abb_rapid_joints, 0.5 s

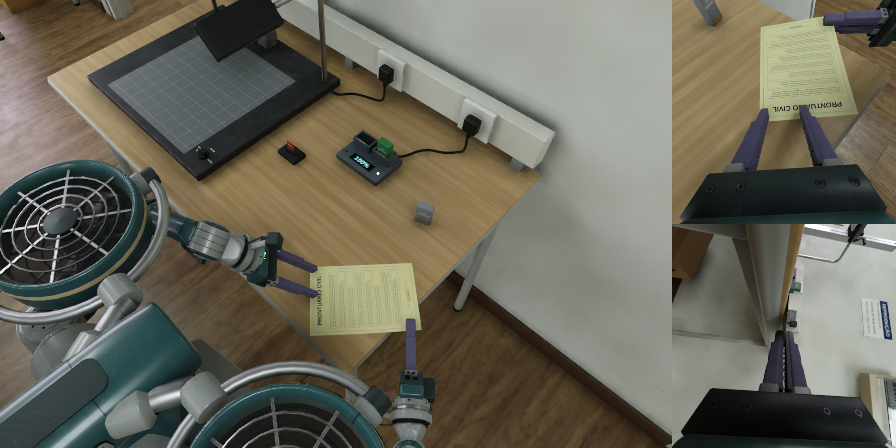R joints 17 51 -23 99 133 -19 7, 476 -170 6, 76 65 1, -4 4 100, 2. L joints 81 43 -72 120 -115 65 36, 408 32 15, 52 -48 -71, -68 -73 0, 45. Torso joints 250. Camera 147 -334 864, 38 42 -83, 71 -70 -3
T_ROB_R: MoveAbsJ [16.5,50.9,-22.8,98.9,132.7,-19.5,7.4], vmax, fine, tool0;
T_ROB_R: g_MoveTo 1.6;
T_ROB_L: MoveAbsJ [80.7,42.8,-72.5,119.6,-115.4,65.4,35.5], vmax, fine, tool0;
T_ROB_L: g_MoveTo 45.0;
Set_torso [250.3];

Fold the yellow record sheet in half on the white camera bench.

T_ROB_R: MoveAbsJ [15.9,51.0,-18.7,103.8,124.7,-19.2,-4.0], vmax, fine, tool0;
T_ROB_R: g_MoveTo 0.3;
T_ROB_L: MoveAbsJ [80.7,42.6,-72.7,119.6,-115.8,65.7,35.9], vmax, fine, tool0;
